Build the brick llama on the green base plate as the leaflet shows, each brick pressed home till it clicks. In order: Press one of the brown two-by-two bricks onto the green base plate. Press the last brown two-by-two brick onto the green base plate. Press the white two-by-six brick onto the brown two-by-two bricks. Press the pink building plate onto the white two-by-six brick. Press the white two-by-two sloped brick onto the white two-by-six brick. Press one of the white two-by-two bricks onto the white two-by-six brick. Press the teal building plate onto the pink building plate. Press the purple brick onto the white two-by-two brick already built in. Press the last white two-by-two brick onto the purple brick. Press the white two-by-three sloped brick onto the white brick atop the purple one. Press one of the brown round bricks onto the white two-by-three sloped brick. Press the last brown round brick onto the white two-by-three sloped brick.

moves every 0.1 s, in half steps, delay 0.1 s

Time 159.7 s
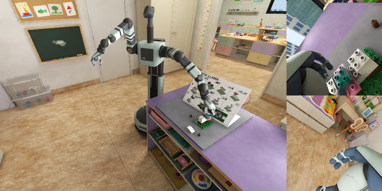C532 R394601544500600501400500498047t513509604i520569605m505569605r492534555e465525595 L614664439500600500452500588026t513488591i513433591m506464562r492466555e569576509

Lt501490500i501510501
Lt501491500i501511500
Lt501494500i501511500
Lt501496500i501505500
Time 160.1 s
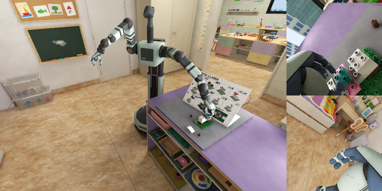C532 R394601544500600501400500498047t513509604i520569605m505569605r492534555e465525595 L614664439500600500452500588011t514478591i514445592m506464562r492466555e569576509

Lt501495500i501505500
Lt500494500
Lt499503499i500504499
Lt500503500i500501500
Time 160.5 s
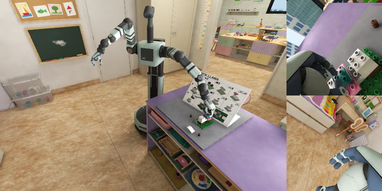C532 R394601544500600501400500498047t513509604i520569605m505569605r492534555e465525595 L614664439500600500452500588001t515472591i516451592m506464562r492466555e569576509

Lt500499500
Lt500497500
Lt500496500
Lt500499499i500502499
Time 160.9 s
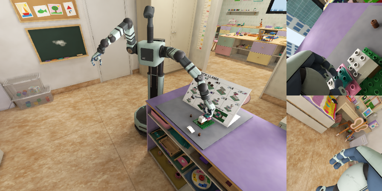C532 R394601544500600501400500498047t513509604i520569605m505569605r492534555e465525595 L614664439500600500452500588001t515471590i516452592m506464562r492466555e569576509

Lt500497498i500504498m500500499r500500499
L501502502t500498500i499500500m499500500r500499500
L503506501t500498500i500501500
L501508502t500499501i500498501m500500501r500500501
L499508503t500500501
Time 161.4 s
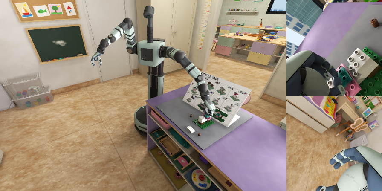C532 R394601544500600501400500498047t513509604i520569605m505569605r492534555e465525595 L614665439500600500452500588000t515469590i516453591m505464562r492466555e569577509

L499510503
L500510504
L498512505
L497516504i499499501
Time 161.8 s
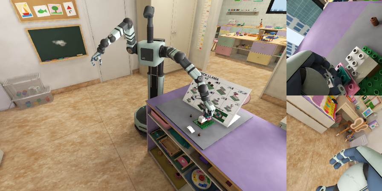C532 R394601545500600500400500498047t513509604i520569605m505569605r492534555e465525595 L614667439500600500452500588000t515469590i516452591m505464563r492466556e570579508

L499518503
L499518503
Lt500501502
hold
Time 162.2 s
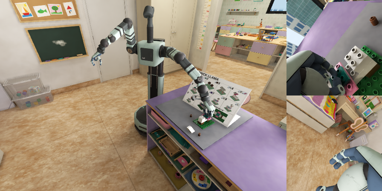C532 R393601545500600500400500498047t513509604i520569605m505569605r492534555e465525594 L614667439500600499452501588000t514468589i515452591m505464563r492466556e570580508

L502514504t501501501i500501500r500500499
L501512502t501498500i501503499m500500498r500500498
Lt501496499i501505498m500500497r500500497
hold
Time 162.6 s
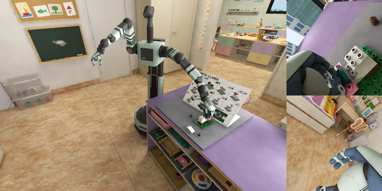C532 R393601544500600501400500498047t513509604i520569605m505569605r492534555e465526594 L614668438500600500452501588000t514468589i516453590m505464562r492466555e570580508

L498510505m500500497r500500498
Li500501501m500500497r500500498
L497504508i500500501m500500498
L496498506t500502501i499498502m500500501r500500501
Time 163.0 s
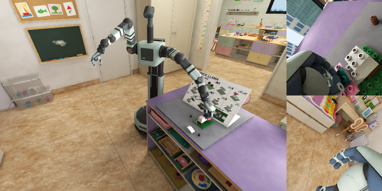C532 R394601544500600501400500498047t513509604i520569605m505569605r492534555e465525595 L615668438500600500452500588000t515465588i516456589m505464558r492466552e570580508

L496492506t500505502i499495503m500500504r500500503
L497486504t500506502i499494502m500500504r500500504
L499478503i499495502m500500502
L499470503m500500502
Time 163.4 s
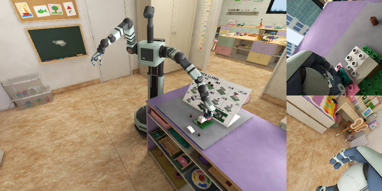C532 R394601544500600501400500498047t513509604i520569605m505569605r492534555e465525595 L614667438500600500452500588000t515469590i515452591m506464561r492466554e570579508

L498460505
L496446506
L498430510
L501414515
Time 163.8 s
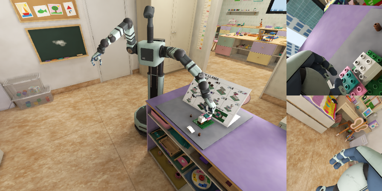C532 R394601544500600501400500498047t513509604i520569605m505569605r492534555e465525595 L614659439500600500452500588002t515472590i515449592m506464562r492466555e568572510

L500404522e483438520
L501398529
L500396536
L501396544
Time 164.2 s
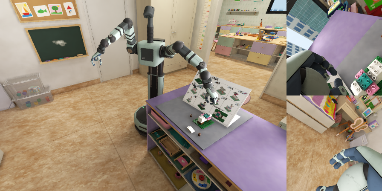C532 R394601544500600501400500498047t513509604i520569605m505569605r492534555e465525595 L614639443500600500452500588002t515472590i515449592m506464563r492466555e565558514

L503400547
L506400548
L507402555
L507404564e484446548
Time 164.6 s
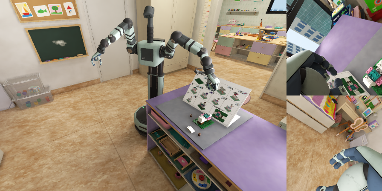C532 R394601544500600501400500498047t513509604i520569605m505569605r492534555e465525595 L615618452500600500452500588002t515472590i515449592m506464563r492466555e562543524

L507410573
L506418580
L510430589
L517450594500498500500
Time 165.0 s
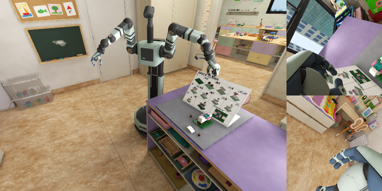C532 R394601544500600501400500498047t513509604i520569605m505569605r492534555e465525595 L617598467500600500452500588002t515472590i515449592m506464563r492466555e558531536

L524470599500494500500
L531486603500494500500
L533500604503492501500
L538512604503490501500e505488524
